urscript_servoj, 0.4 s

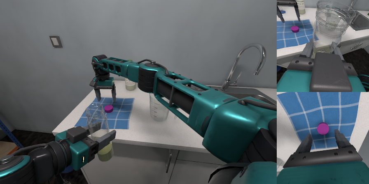R joints 88 17 -86 31 -94 90 -125, 635 -238 88, -1 0 -100, 64 77 0, 76. L joints 84 28 -104 122 9 -27 74, 378 -122 143, 32 -88 -34, -94 -34 0, 58. Torso joints 251. Camera 112 -55 440, 68 -53 -51, -62 -79 0
servoj([1.5286, 0.2901, -1.4924, 0.5484, -1.6455, 1.5759, -2.1854]) # right
rq_move(48) # right
servoj([1.4610, 0.4853, -1.8079, 2.1379, 0.1627, -0.4749, 1.2897]) # left
rq_move(97) # left
set_torso([0.251])

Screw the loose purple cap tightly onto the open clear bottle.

servoj([1.5170, 0.2912, -1.4940, 0.5484, -1.6495, 1.5566, -2.1896]) # right
servoj([1.4618, 0.4857, -1.8077, 2.1383, 0.1635, -0.4743, 1.2897]) # left
rq_move(123) # left
